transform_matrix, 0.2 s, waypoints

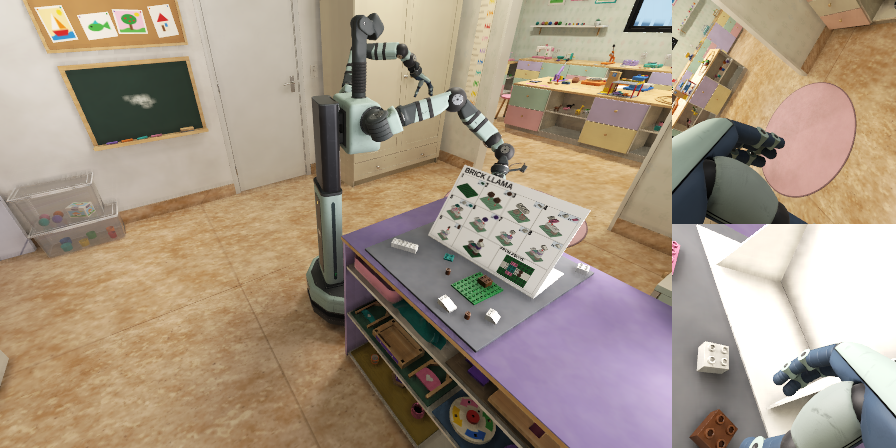R 452 -510 113, -1 0 -100, -68 -73 1, 48, tips 13 8 105, 20 69 105, 5 70 105, -9 33 55. L 525 256 378, 0 0 -100, -100 0 0, 81, tips 13 10 103, 18 -89 104, 3 -89 105, -11 -90 102. Base. Camera -443 -1400 752, 22 81 -55, 96 -28 -3
right matrix: 0.729 -0.684 -0.009 0.452 -0.684 -0.729 0.001 -0.510 -0.007 0.005 -1.000 0.113; gripper: 0.048; thumb: 0.013 0.008 0.105; index: 0.020 0.069 0.105; middle: 0.005 0.070 0.105; ring: -0.009 0.033 0.055
left matrix: 0.000 -1.000 -0.002 0.525 -1.000 0.000 -0.001 0.256 0.001 0.002 -1.000 0.378; gripper: 0.081; thumb: 0.013 0.010 0.103; index: 0.018 -0.089 0.104; middle: 0.003 -0.089 0.105; ring: -0.011 -0.090 0.102
base: 0.000 0.000 0.000

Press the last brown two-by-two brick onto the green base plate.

right matrix: 0.723 -0.690 0.002 0.454 -0.690 -0.723 0.002 -0.506 0.000 -0.003 -1.000 0.082; gripper: 0.049; thumb: 0.013 0.009 0.105; index: 0.020 0.070 0.105
left matrix: 0.000 -1.000 -0.002 0.525 -1.000 0.000 0.000 0.256 0.000 0.002 -1.000 0.378
